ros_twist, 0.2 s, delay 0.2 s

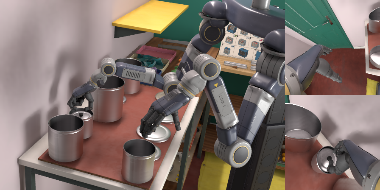R 596 -347 125, -1 5 -100, 96 -28 -2, 16, tips 17 25 106, 17 68 108, 6 44 73, -10 41 65, -21 40 58. L 459 202 338, 0 0 -100, -100 0 0, 96, tips 15 12 123, 21 -106 124, 4 -106 125, -13 -107 122, -28 -104 102. Base. Camera 896 1106 910, -34 -84 -42, -94 33 9

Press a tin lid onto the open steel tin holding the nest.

right_twist: {linear: {x: 0.000, y: 0.000, z: 0.000}, angular: {x: 0.00, y: 0.00, z: 0.00}}
right_gripper: {position: 0.016}
right_thumb: {thumb_x: 0.000, thumb_y: 0.000, thumb_z: 0.000}
right_index: {index_x: 0.000, index_y: 0.000, index_z: 0.000}
right_middle: {middle_x: 0.000, middle_y: 0.000, middle_z: 0.000}
right_ring: {ring_x: 0.000, ring_y: 0.000, ring_z: 0.000}
right_little: {little_x: 0.000, little_y: 0.000, little_z: 0.000}
left_twist: {linear: {x: 0.000, y: 0.000, z: 0.000}, angular: {x: 0.00, y: 0.00, z: 0.00}}
left_gripper: {position: 0.096}
left_thumb: {thumb_x: 0.000, thumb_y: 0.000, thumb_z: 0.000}
left_index: {index_x: 0.000, index_y: 0.000, index_z: 0.000}
left_middle: {middle_x: 0.000, middle_y: 0.000, middle_z: 0.000}
left_ring: {ring_x: 0.000, ring_y: 0.000, ring_z: 0.000}
left_little: {little_x: 0.000, little_y: 0.000, little_z: 0.000}
cmd_vel: {linear: {x: 0.000, y: 0.000}, angular: {z: 0.00}}
